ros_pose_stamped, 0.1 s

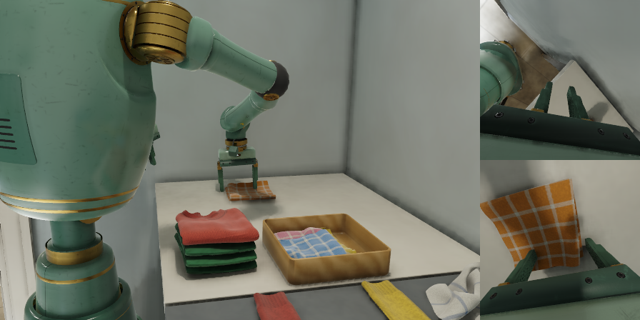R 506 -165 817, 3 -5 -100, -58 81 -5, 94. L 374 88 887, 30 0 -95, 91 -30 29, 30. Base. Camera -654 -786 1222, 86 46 -24, 47 -88 1
right_pose: {position: {x: 0.5061, y: -0.1648, z: 0.8165}, orientation: {x: -0.305, y: 0.952, z: -0.026, w: 0.006}}
right_gripper: {position: 0.0943}
left_pose: {position: {x: 0.3744, y: 0.0881, z: 0.8870}, orientation: {x: 0.796, y: 0.586, z: 0.125, w: 0.090}}
left_gripper: {position: 0.0298}
base: {forward: 0.0000, left: 0.0000, turn_left: 0.000}

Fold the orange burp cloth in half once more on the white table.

right_pose: {position: {x: 0.5067, y: -0.1671, z: 0.8160}, orientation: {x: -0.305, y: 0.952, z: -0.026, w: 0.006}}
right_gripper: {position: 0.0903}
left_pose: {position: {x: 0.3743, y: 0.0880, z: 0.8871}, orientation: {x: 0.796, y: 0.586, z: 0.125, w: 0.090}}
